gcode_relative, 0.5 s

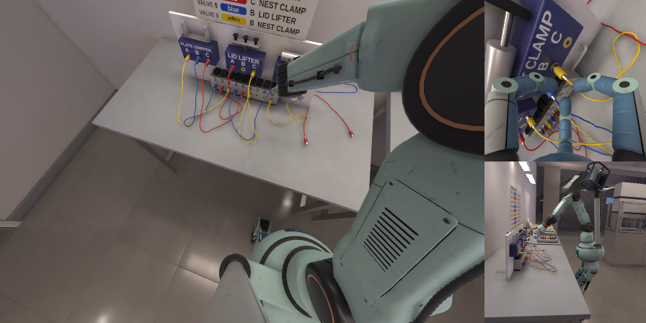R 564 210 186, 71 -3 -70, -70 2 -71, 24, tips 0 -20 132, 17 10 133, -18 10 132. Base. Head 18 68. Camera 26 228 661, 35 12 -93, 31 -95 0

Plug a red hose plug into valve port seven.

G91 G1 X-60.8 Y-13.8 Z10.3 A1.2 B2.5 C-5.5 S43.9
M100 (thumb) 0.0 -8.0 1.0
M100 (index) 8.0 4.0 0.0
M100 (middle) -8.0 5.0 0.0
